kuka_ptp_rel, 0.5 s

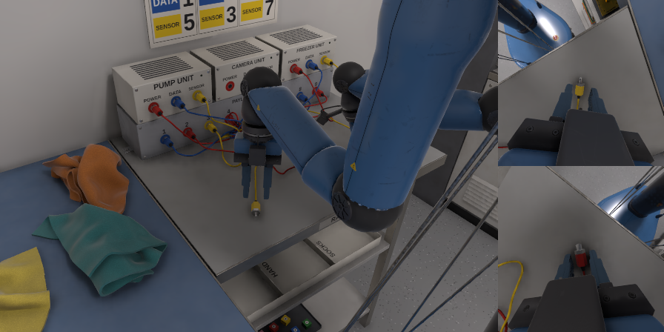R joints -18 2 90 -11 -110 148, 377 -160 19, -24 -27 -93, -74 67 0, 32. L joints -8 -2 104 -7 -112 147, 383 195 63, -16 13 -98, 64 77 0, 32. Torso joints 800. Base. Camera -162 613 629, 65 -48 -59, -58 -82 2

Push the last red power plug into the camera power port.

R: PTP_REL {A1 0.15, A2 0.08, A3 -0.38, A4 -0.02, A5 0.33, A6 -0.09}
R: GRIP(0.0)
